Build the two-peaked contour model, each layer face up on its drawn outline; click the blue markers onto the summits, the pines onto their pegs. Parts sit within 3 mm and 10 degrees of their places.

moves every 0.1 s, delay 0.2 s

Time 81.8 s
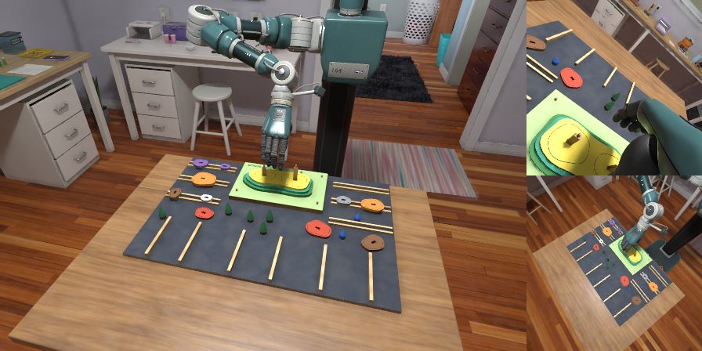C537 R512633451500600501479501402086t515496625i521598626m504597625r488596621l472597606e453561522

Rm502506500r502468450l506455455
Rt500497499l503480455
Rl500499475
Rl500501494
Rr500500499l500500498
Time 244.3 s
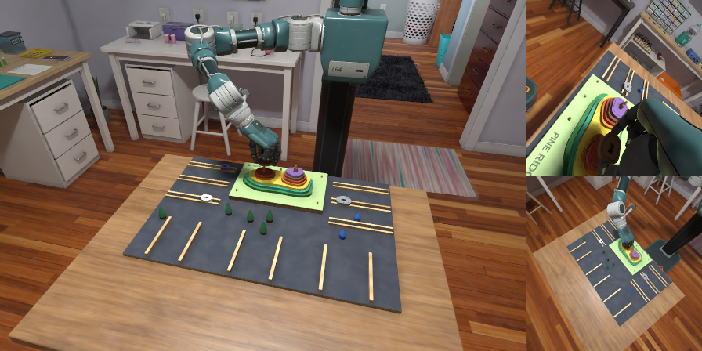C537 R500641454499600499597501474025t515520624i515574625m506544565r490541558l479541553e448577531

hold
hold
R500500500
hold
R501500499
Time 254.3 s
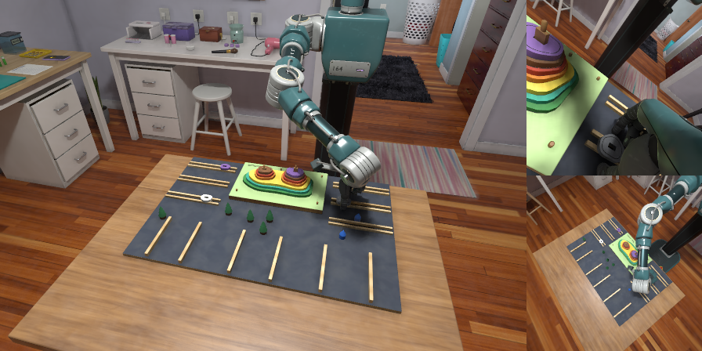C537 R558660432500600499524501597028t515517624i515576625m506543574r490540566l478539560e514590471

Rt500506500i500495500
Rt500511500i500489500
Rt500512500i500488500
Rt500503499i500496499r500500499
Rt500506499i501493498m500500497r500500497l501500498
hold
Rt501507499i501493499m500500497r500500497l501500497
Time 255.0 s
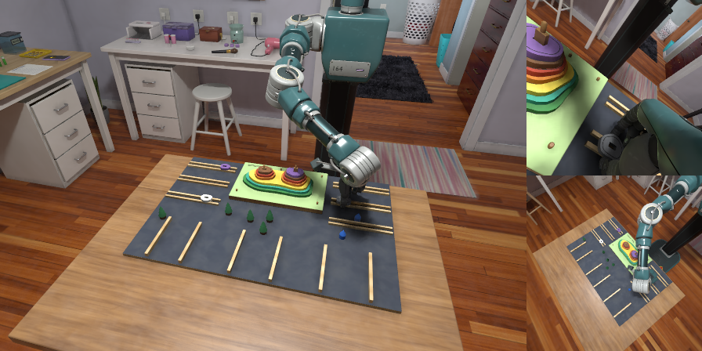C537 R558660432500600499524501597017t515525625i515570626m506543574r490540566l478539560e514590471

Rm500500497r500500497
Rm500500497l500500498
Rm500500497r500500497l500500498
hold
Rm500500497r500501498l500501498
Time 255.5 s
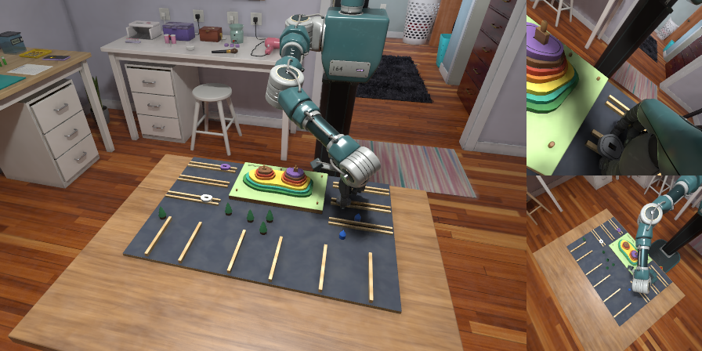C537 R558660432500600499524501597016t515525624i515569625m506544569r490540561l479539556e514590471

R501499501
R501497501
R501496500m500501498r499501498l500501499
R501494500
R501493501
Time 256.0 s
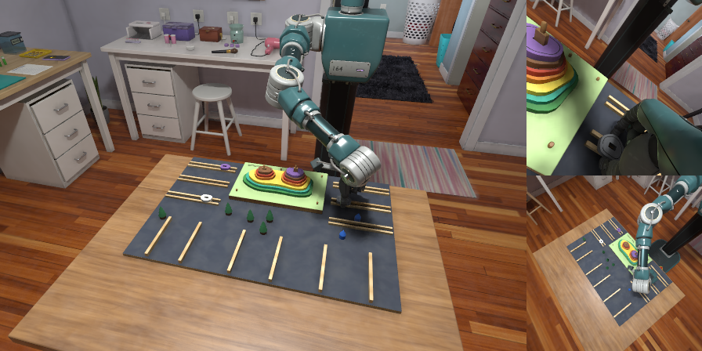C537 R558660432500600499524501597016t515525624i515569625m506544565r491541559l479540554e514590471

R501492501
R500491501
R501491501
R501491501
R501493501
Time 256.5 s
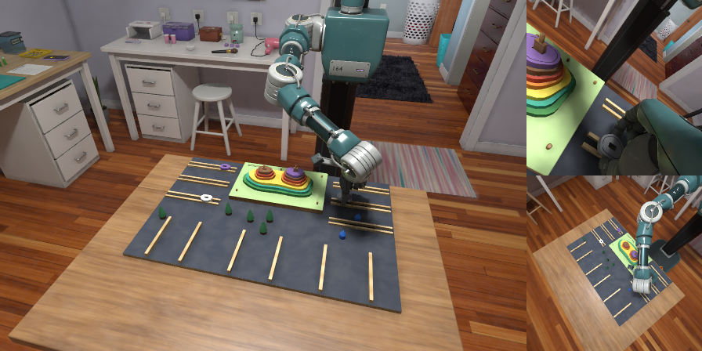C537 R558656431500600499524501597017t515525624i515569625m506545564r490542557l478541553e513588471

R501494501
R501495502
hold
R501498501
Re503497499
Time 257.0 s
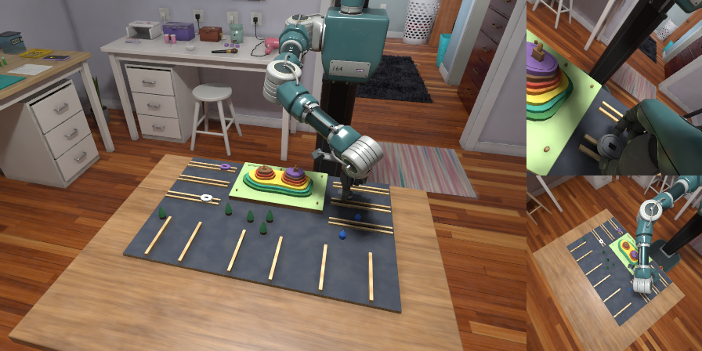C537 R558653432500600499524501597017t515525624i515569625m506545564r490542557l478541553e512586471

hold
hold
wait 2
R501499501500501500500
R500497501500502500500
R500495502500504500500
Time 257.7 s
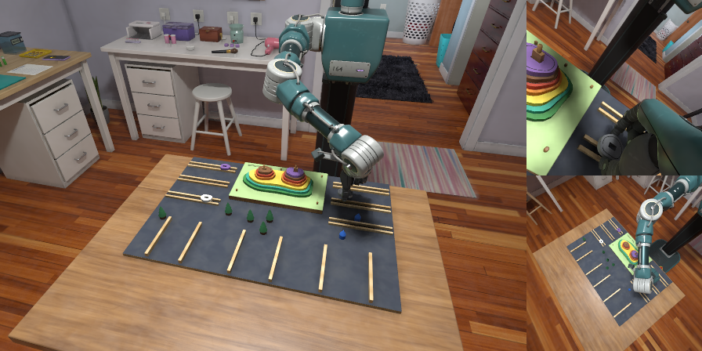C537 R558653432500600499524501597017t515525624i515569625m506545564r490542557l478541553e512585471

R500492502500506500500
R499491502500509500500
R499489501500511500500
R499488501500514500500
R500487501500516500500
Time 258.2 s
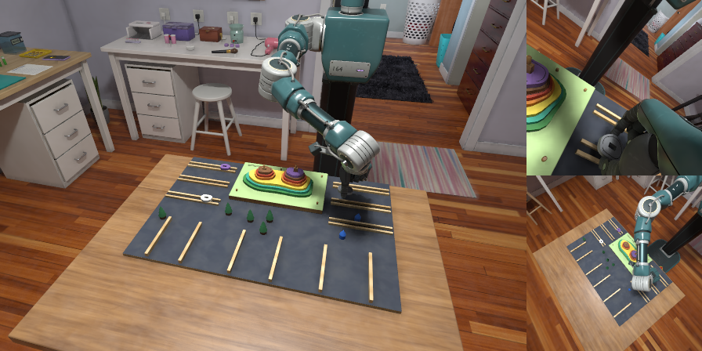C537 R558650432500600499535501594017t515525624i515569625m506545564r490542557l478541553e509584472

R499487502500518500500e482493505
R499486502500519500500e480492507
R499486502500520500500e479493508
R500487501500521500500e479494509
R499488501500521500500
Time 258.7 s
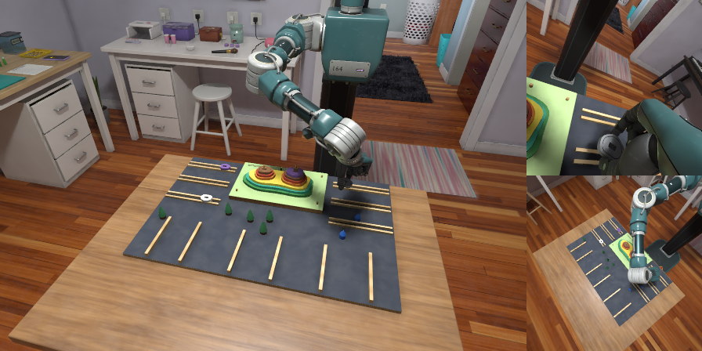C537 R557643432499600499561501579017t515525624i515569625m506545564r490542557l478541553e500581474

R498488502500520500500
R497488503499520499500
R497489503499520499500
R496491503500520500500e479493513
R496492503500520500500e481491512
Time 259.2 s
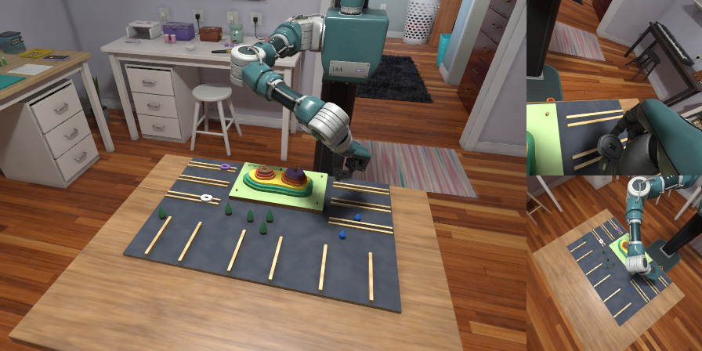C537 R555637433500600499585501552017t515525624i515569625m506545564r490542557l478541553e489578480

R495493504500520500500e479491514
R494493505500520500500
R493494505500520500500
R493495504500520500500
R493496504499520500500
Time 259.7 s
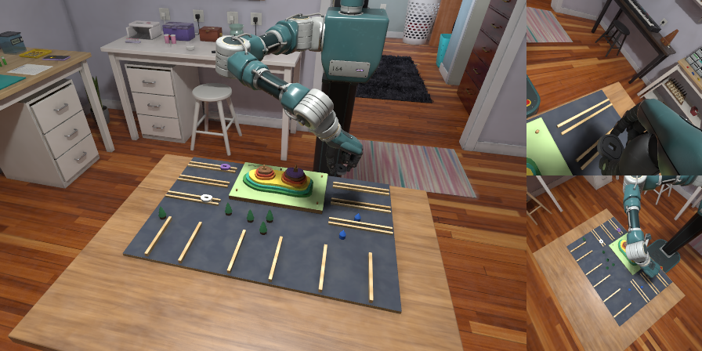C537 R553633434499600499598501522017t515525624i515569625m506545564r490542557l478541553e478574487

R492497505499520500500e484489516
R492497505500520500500
R492498505500521500500
R492499505500521500500
R492500505500520500500
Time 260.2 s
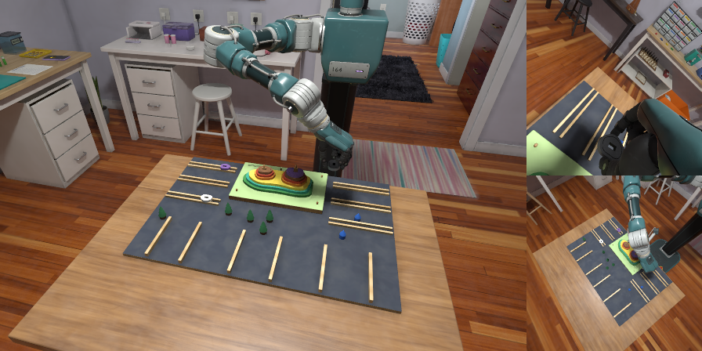C537 R548632436499600500598501483017t515525624i515569625m506545564r490542557l478541553e469569495

R492500505500520500500
R492500505500520500500e493484512
R493499505499520500500
R493499504499520500500
R492500505500520500500
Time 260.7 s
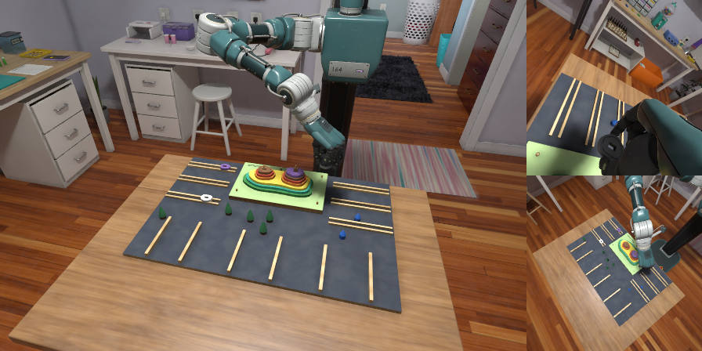C537 R543632439499600500586501449017t515525624i515569625m506545564r490542557l478541553e464562502

R491500505500521501500
R491500505500521501500
R492500505500521500500
R492500505500520500500
R491500505500520500500
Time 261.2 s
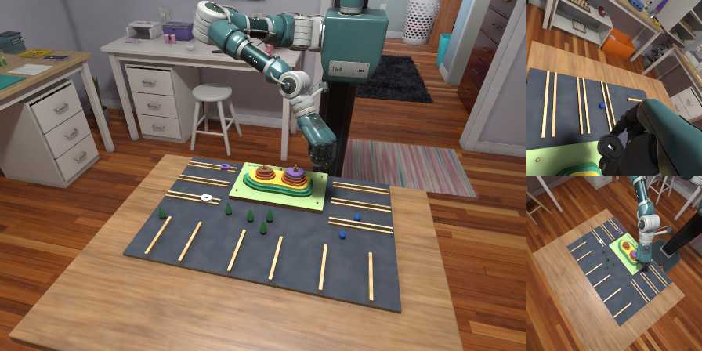C537 R538632441498600499562501422017t515525624i515569625m506545564r490542557l478541553e462556507

R491500505500521500500
R490500505500521500500e497502503
R490500506500520500500
R490500506500520501500
R489501506500520501500
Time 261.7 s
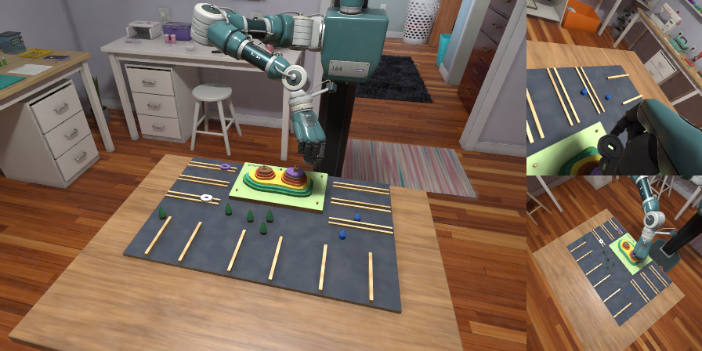C537 R532632443499600500530500405017t515525624i515569625m506545564r490542557l478541553e460558510

R489500506500520500500
R489500507500519500500
R490501507500517500500e500500501
R491504506500515501500
R492506505501512501500
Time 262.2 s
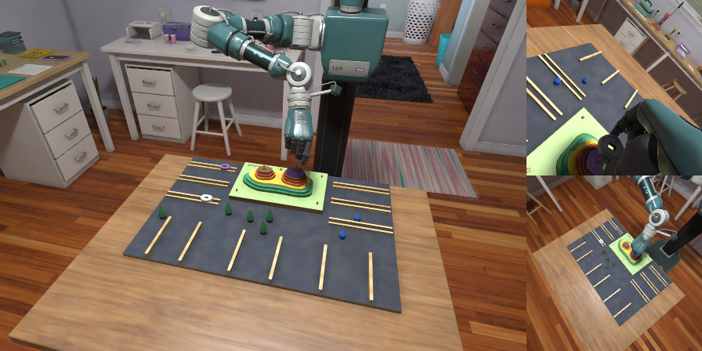C537 R527632446499600500499500400017t515525624i515569625m506545564r490542557l478541553e459559510

R495508503501509500500
R497509502500506500500
R499508502
R501505501
hold
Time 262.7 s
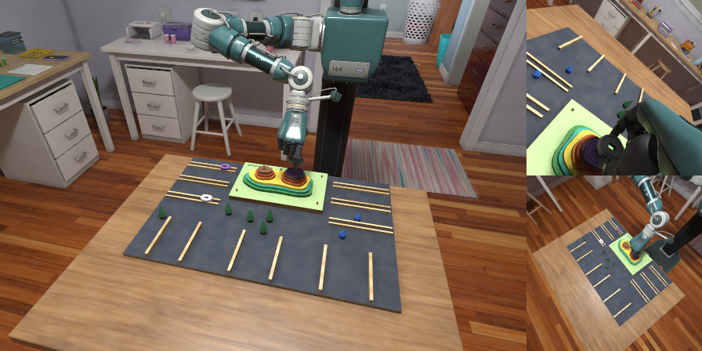C537 R523636448499600501478501402017t515525624i515569625m506545564r490542557l478541553e459561509

R502501500
R501500501
hold
hold
R501500500
hold
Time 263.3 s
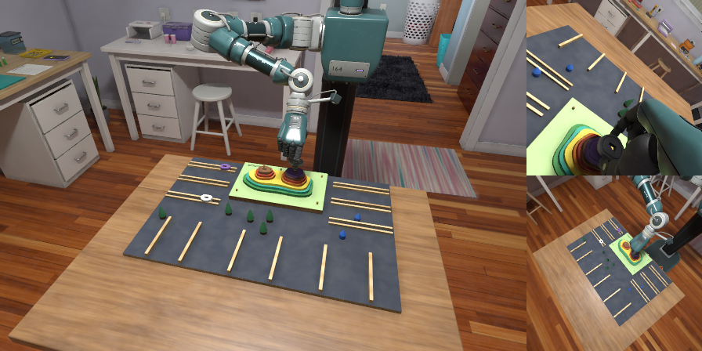C537 R523637448499600501479501402017t515525624i515569625m506545564r490542557l478541553e459562509

R501501500
R501501501
R501502501
R501503501
R501504501
R501504501
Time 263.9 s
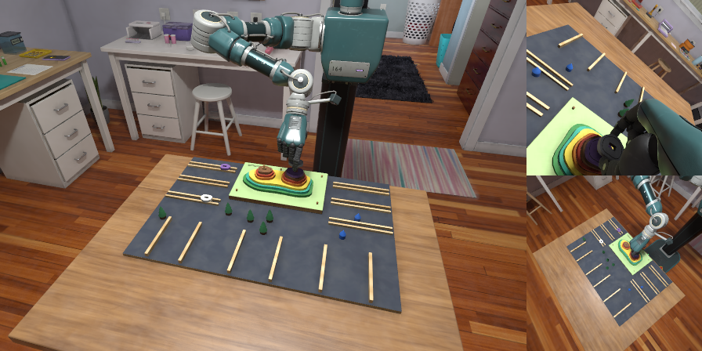C537 R523638448499600501479501402017t515525624i515569625m506545564r490542557l478541553e459562509

R501504501
R501504501
R501503501
hold
hold
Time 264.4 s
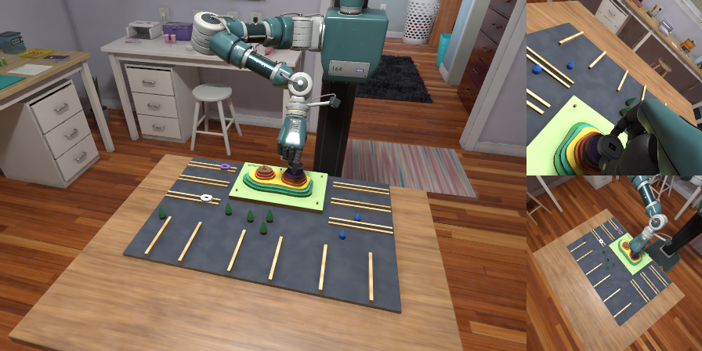C537 R523640448499600501479501402017t515525624i515569625m506545564r490542557l478541553e459564508

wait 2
R501499500501500500500
R501500500
R502501500
R501503500
R501503500
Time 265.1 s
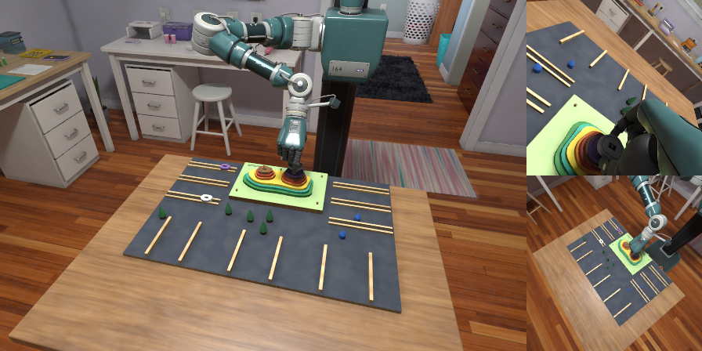C537 R523640448499600502479501402017t515525624i515569625m506545564r490542557l478541553e459564508

R501503501
R501503501
R501503501
R501503501e500499500
R501503501
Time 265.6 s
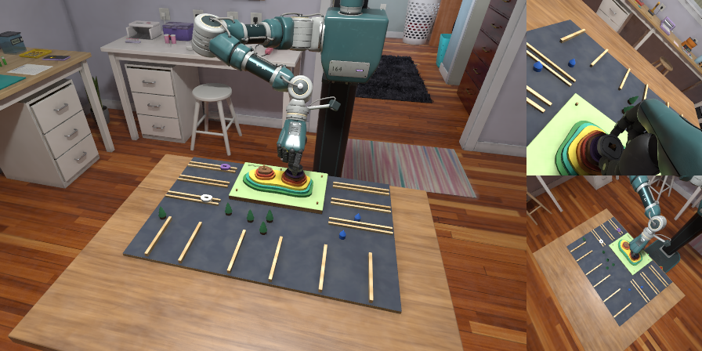C537 R523642448499600502479501402017t515525624i515569625m506545564r490542557l478541553e459565508

R501504501
R501499501
R501499501
Rt500508498i500495499r500501500l500500499
hold
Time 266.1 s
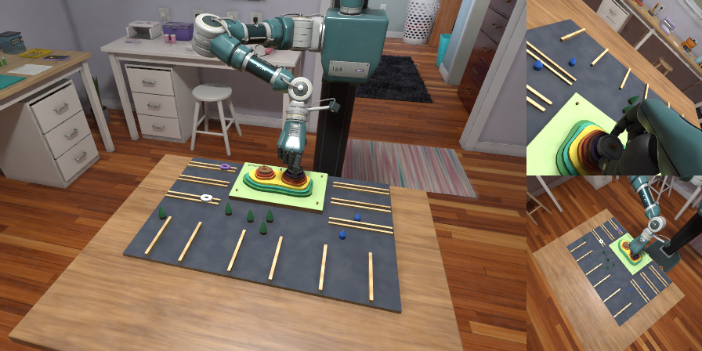C537 R523643448499600501479501402017t515525624i515569625m506545564r490542557l478541553e460565507

hold
hold
Rt500504499i501495499
Rt500501500i500499500
Rt500499500i500501500
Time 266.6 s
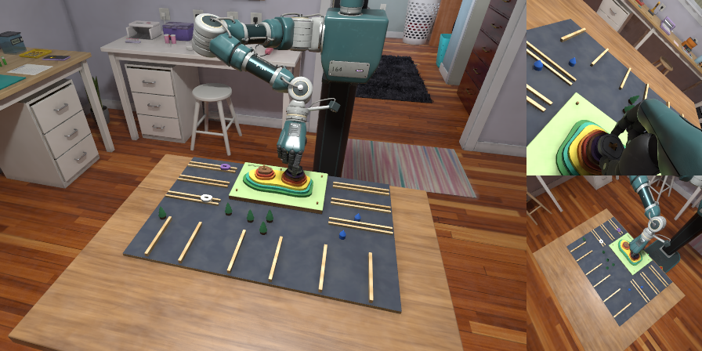C537 R523643448499600502479501402016t515526624i515570625m506545564r490542557l478541552e460565507

Rt500499500i500502500
Rt500498500i500502500
Rt500498500i500502500
Rt500494500i500506500m500500502r500499502l500500502
Rt500494500i500505500m500499505r500498503
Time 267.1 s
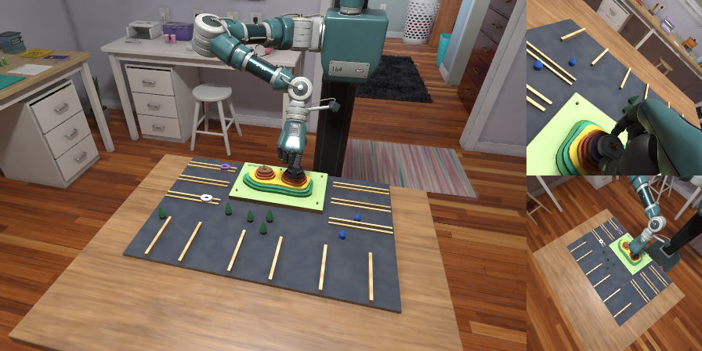C537 R523643448499600502479501402019t515524624i515572625m506545564r490542557l478541552e460565507

Rt500495500i500503500m500500506r500498504l501498505
Rm500500506r500498504l501499503
Rm500500505l500500503
Rr500500502l500500502
R501499500m500500502r500500502
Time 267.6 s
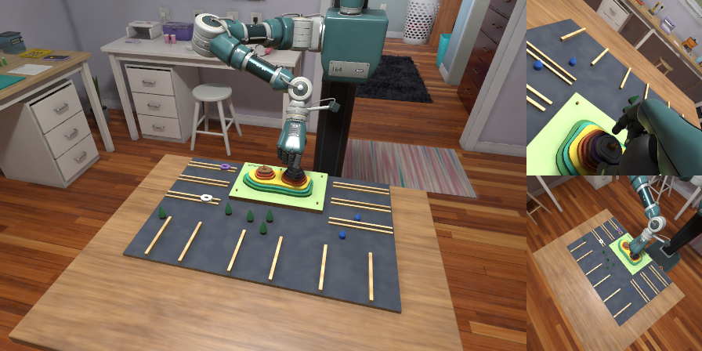C537 R523643448499600502479502402028t515518624i515577625m506544570r490540562l479540556e460565507

R501497500m500500501r500500502
R501493501r500500502l500500501
R501488501
R501485501r500501501
R502483501l501499501
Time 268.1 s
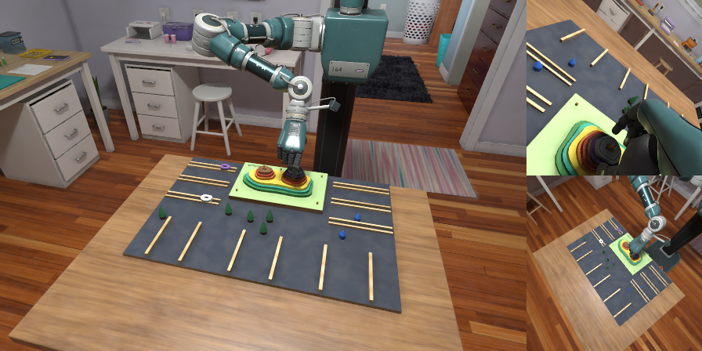C537 R523642448499600502479501402028t515517624i515577625m506544574r490539565l478540558e460564508

R502483501
R502487501
R501492500
hold
hold
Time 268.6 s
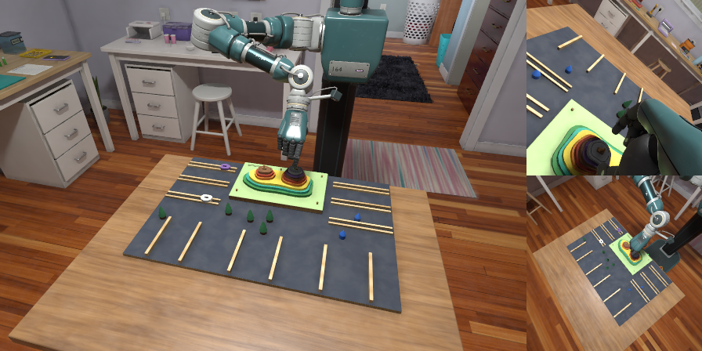C537 R523634448499600502479501402028t515517624i515577625m506544574r490540566l479539560e459561510

hold
R499500501t500503500i500496500
R497500500t500504500
R493500499t500502500i500498500
R489499498t500503500i500497500
R483499497t500501500i500499500e492499515
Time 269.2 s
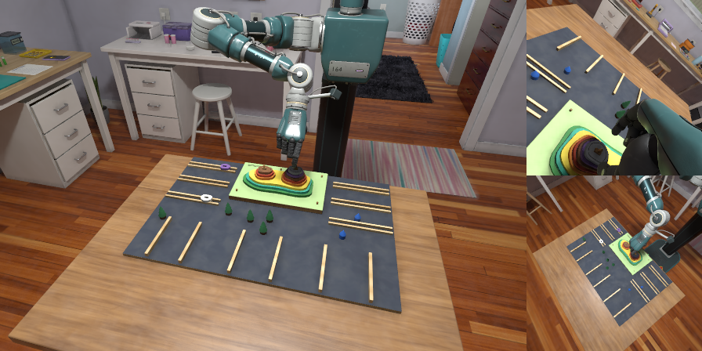C537 R522634448499600502479501402025t515519624i515574625m506544574r490540566l479539560e459560510

R479500496500501500500e491500517
R474499495t500499500e489502520
R469499495e488504523
R464499494499501500500e488504525
R461500493e489505525
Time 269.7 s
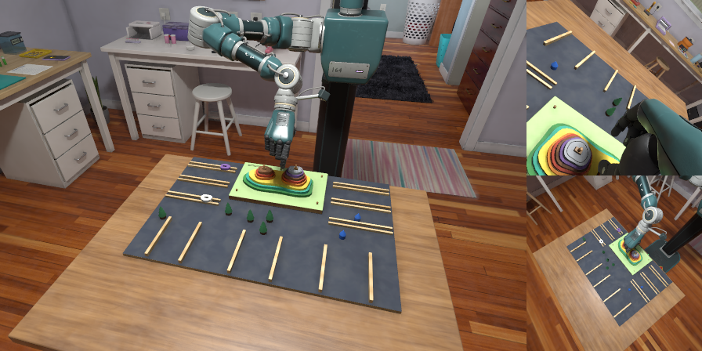C537 R513634445499600502478502402022t515521624i515573625m506544574r490540566l479539560e455561517

R458499492499501500500e491505524
R457499492500502500500
R456498492
R457499492499502500500
R457500492
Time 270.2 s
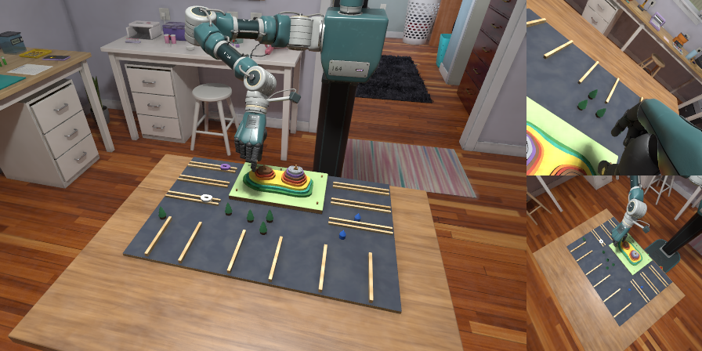C537 R492634441500600501476501403023t515520624i515573625m506544574r490540566l479539560e450563530

R457501491
R457504491500501501500e499502506
R459510492500502501500e499502503
R466519493e500505498
R474528495499501500500
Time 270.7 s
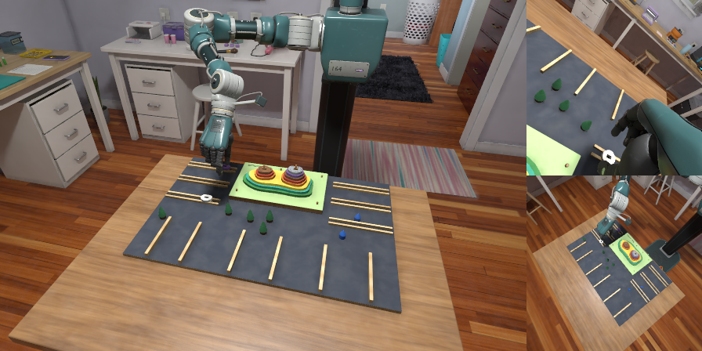C537 R471634437500600501474501403023t515520624i515573625m506544574r490540566l479539560e448565536

R485533497
R492531499e500516494
R498528501
R500525501
R501519501
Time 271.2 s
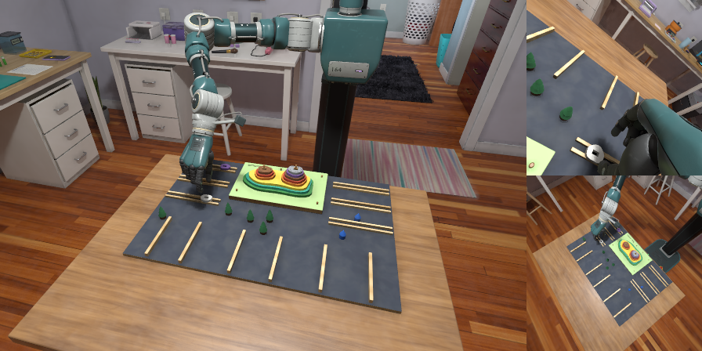C537 R457648434500600501473501404023t515520624i515573625m506544574r490540566l479539560e448570534

R501515501
R501510501
R501506500
R501502500
hold
